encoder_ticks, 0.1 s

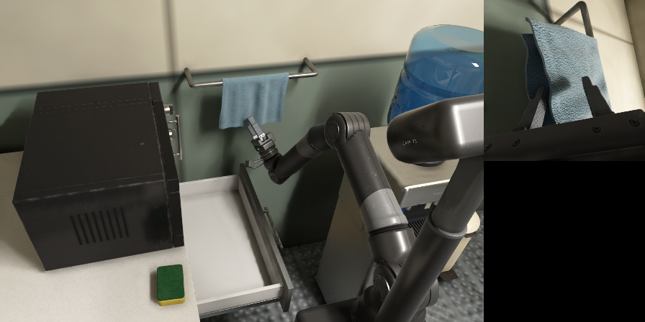R joints 1 61 13 92 -32 -106 67, 774 183 998, 56 42 71, -79 0 61, 56. Camera -358 540 1824, 73 -22 -65, -25 -97 4
2062,2745,2200,3093,1686,839,2807,56

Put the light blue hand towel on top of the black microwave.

2057,2737,2207,3073,1694,868,2814,56
